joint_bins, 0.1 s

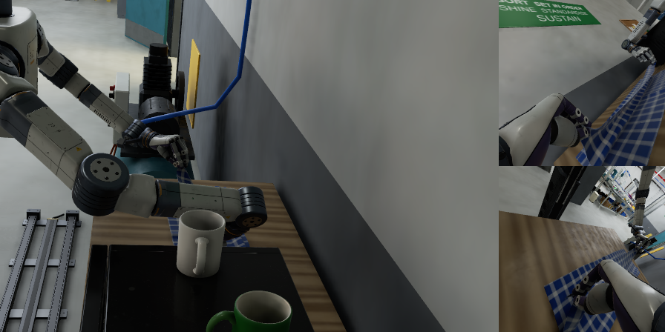R joints 57 37 -59 52 96 -94 -118, 566 -304 80, 7 0 -100, -57 82 -4, 0, tips 14 36 126, 24 47 125, 7 52 126, -10 43 56, -22 42 51. L joints 20 60 -55 81 21 38 34, 546 285 92, 57 -53 -63, -46 44 -78, 0, tips 16 -39 125, 25 -50 126, 4 -46 125, -10 -43 56, -22 -42 51. Torso joints 834. Base. Camera 337 -1546 860, 21 90 -38, 98 -18 12

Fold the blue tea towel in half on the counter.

128 128 128 129 128 128 128 0 128 128 128 128 128 128 128 128 128 128 128 128 128 128 128 128 128 128 128 128 128 128 0 128 128 128 128 128 128 128 128 128 128 128 128 128 128 128 128 128 128 128
